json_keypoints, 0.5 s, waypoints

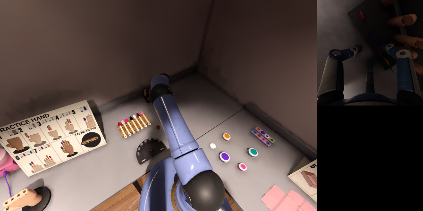R 734 2 23, 26 8 -96, 71 -69 14, 46, tips 0 -30 147, 28 17 147, -26 15 146. Base. Head -11 51. Camera 15 137 834, 62 -12 -78, -19 -98 0
{"arm": {"points": [701.7, -8.0, 138.1, 710.1, 24.7, 18.3, 757.0, -21.1, 27.4], "thumb": [0.0, -30.3, 146.8], "index": [28.5, 16.8, 147.3], "middle": [-25.9, 14.9, 146.5]}, "base": [0.0, 0.0, 0.000], "head": [-0.188, 0.888]}

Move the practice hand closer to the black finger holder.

{"arm": {"points": [696.2, -10.9, 137.6, 710.2, 15.5, 18.9, 744.6, -18.0, 25.4], "thumb": [0.0, -30.4, 146.8], "index": [19.0, 10.5, 144.1], "middle": [-26.5, 15.2, 147.0]}, "base": [0.0, -0.1, 0.000]}
